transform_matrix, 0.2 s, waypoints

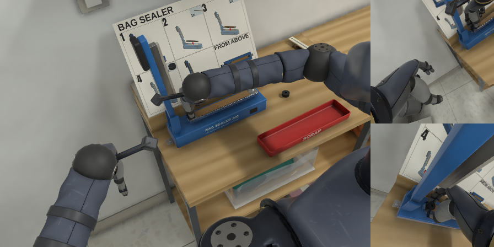R 578 99 89, 0 0 -100, 98 -21 0, 21, tips 15 30 124, 24 65 126, 6 66 125, -9 40 66, -22 39 60. L 395 359 184, 0 0 -100, -100 0 0, 70, tips 15 -4 125, 24 -89 126, 6 -89 125, -10 -40 66, -22 -39 60. Base. Camera -74 310 810, 64 -19 -74, -41 -90 -12
right matrix: 0.211 0.978 0.002 0.578 0.978 -0.211 0.000 0.099 0.000 0.002 -1.000 0.089; gripper: 0.021; thumb: 0.015 0.030 0.124; index: 0.024 0.065 0.126; middle: 0.006 0.066 0.125; ring: -0.009 0.040 0.066; little: -0.022 0.039 0.060
left matrix: 0.001 -1.000 -0.001 0.395 -1.000 -0.001 -0.001 0.359 0.001 0.001 -1.000 0.184; gripper: 0.070; thumb: 0.015 -0.004 0.125; index: 0.024 -0.089 0.126; middle: 0.006 -0.089 0.125; ring: -0.010 -0.040 0.066; little: -0.022 -0.039 0.060
base: 0.000 0.000 0.000

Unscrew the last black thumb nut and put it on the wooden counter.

right matrix: -0.205 0.979 0.002 0.578 0.979 0.205 0.000 0.098 0.000 0.002 -1.000 0.089; gripper: 0.005; thumb: 0.016 0.040 0.121; index: 0.023 0.062 0.123; middle: 0.006 0.063 0.123; ring: -0.009 0.040 0.063; little: -0.021 0.039 0.057
left matrix: 0.001 -1.000 -0.001 0.395 -1.000 -0.001 0.000 0.358 0.000 0.001 -1.000 0.185; middle: 0.006 -0.090 0.125; little: -0.021 -0.039 0.060
